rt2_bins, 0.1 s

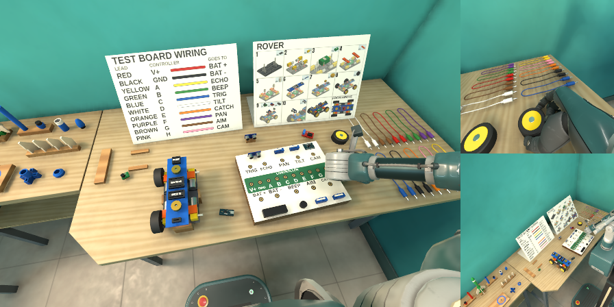R 427 -511 778, 60 -35 -72, -50 -87 0, 34, tips 15 12 124, 16 78 125, 6 44 69, -10 40 61, -21 40 55. Base. Head -10 54. Camera 124 -17 1359, 57 -9 -81, -17 -99 0

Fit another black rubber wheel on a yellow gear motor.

0 128 128 128 128 128 128 204 128 128 128 128 128 128 128 128 126 128 128 128 128 128 127 128 128 128 128 128
